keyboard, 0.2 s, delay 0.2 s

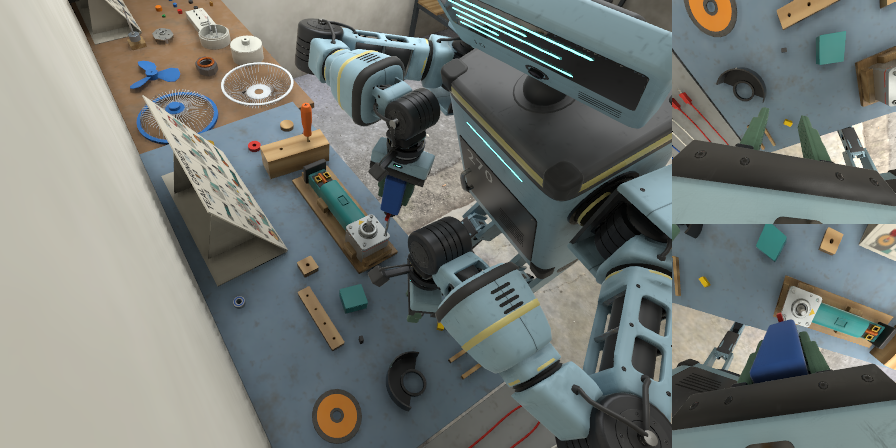R 141 632 543, 0 100 -1, -89 0 45, 43. L 166 693 320, 0 100 0, 9 0 100, 42. Base. Camera 861, 2 81 59, 100 -3 0

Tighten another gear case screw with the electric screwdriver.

R> d1 s1 x42
